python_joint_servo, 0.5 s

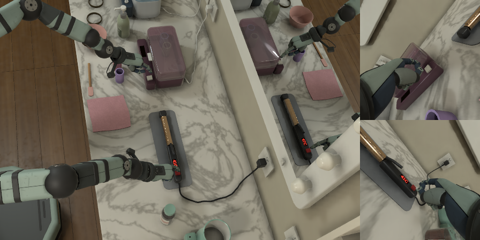R joints 102 9 29 65 19 12 -20, 698 -154 63, 18 0 -98, 98 0 18, 0, tips 28 66 79, 24 92 102, 5 33 54, -8 31 50. L joints 101 36 43 72 18 12 -48, 678 294 79, 17 0 -98, -98 0 -17, 0, tips 27 -65 79, 24 -92 102, 4 -34 54, -8 -32 49. Torso joints 730. Camera 460 -652 1461, 21 44 -87, 97 -22 12
right.servo_j([1.774, 0.151, 0.501, 1.140, 0.327, 0.212, -0.349])
right.gripper.move(0.000)
right.move_thumb(0.028, 0.066, 0.079)
right.move_index(0.024, 0.092, 0.102)
right.move_middle(0.005, 0.033, 0.054)
right.move_ring(-0.008, 0.031, 0.050)
left.servo_j([1.764, 0.633, 0.748, 1.263, 0.306, 0.206, -0.843])
left.gripper.move(0.000)
left.move_thumb(0.027, -0.065, 0.079)
left.move_index(0.024, -0.092, 0.102)
left.move_middle(0.004, -0.034, 0.054)
left.move_ring(-0.008, -0.032, 0.049)
torso.move(0.730)

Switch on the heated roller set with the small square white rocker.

right.servo_j([1.775, 0.150, 0.501, 1.140, 0.327, 0.211, -0.349])
right.move_ring(-0.008, 0.032, 0.050)
left.servo_j([1.709, 0.615, 0.739, 1.233, 0.261, 0.221, -0.841])
left.move_index(0.024, -0.093, 0.102)
